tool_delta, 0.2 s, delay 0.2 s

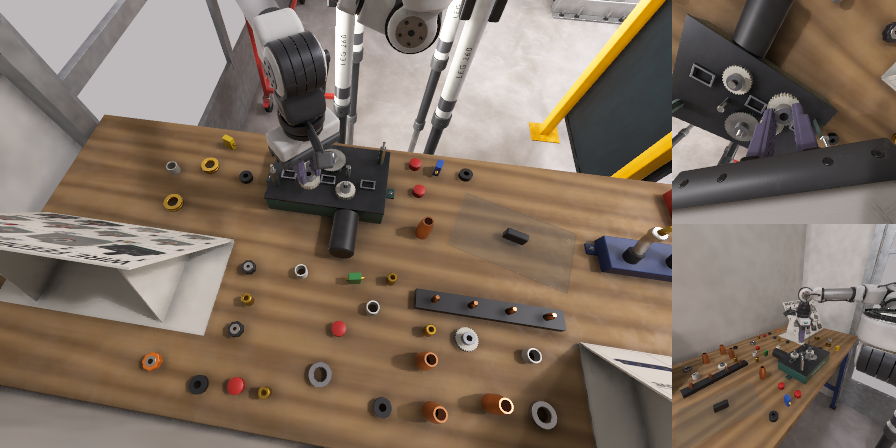R -51 489 350, 0 100 -2, -80 -1 -60, 21. Base. Camera 609, 0 90 44, 100 0 0

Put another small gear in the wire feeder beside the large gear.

R485496506500500501490 B500500500
